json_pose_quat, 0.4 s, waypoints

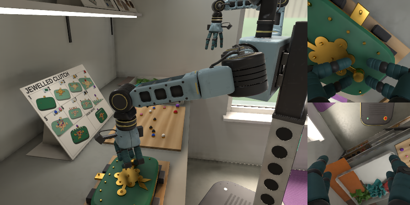R 365 -247 327, 0 0 -100, 0 100 0, 112, tips 19 -66 131, 19 66 131, -19 66 131, -19 -66 131. L 233 624 58, 0 0 -100, 89 -45 0, 22, tips 19 19 109, 19 -19 109, -19 -19 109, -19 19 109. Base. Camera -167 1001 476, 58 -73 -36, -78 -62 0
{"right": {"position": [0.365, -0.247, 0.327], "rotation": [0.001, 0.000, -1.000, 0.000], "gripper": 0.112, "thumb": [0.019, -0.066, 0.131], "index": [0.019, 0.066, 0.131], "middle": [-0.019, 0.066, 0.131], "ring": [-0.019, -0.066, 0.131]}, "left": {"position": [0.233, 0.624, 0.058], "rotation": [0.001, 0.853, 0.522, -0.001], "gripper": 0.022, "thumb": [0.019, 0.019, 0.109], "index": [0.019, -0.019, 0.109], "middle": [-0.019, -0.019, 0.109], "ring": [-0.019, 0.019, 0.109]}, "base": [0.000, 0.000, 0.000]}

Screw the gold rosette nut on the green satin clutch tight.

{"right": {"rotation": [0.001, 0.000, -1.000, -0.001]}, "left": {"position": [0.214, 0.623, 0.057], "rotation": [0.001, 0.475, 0.880, -0.002], "index": [0.019, -0.020, 0.109]}}
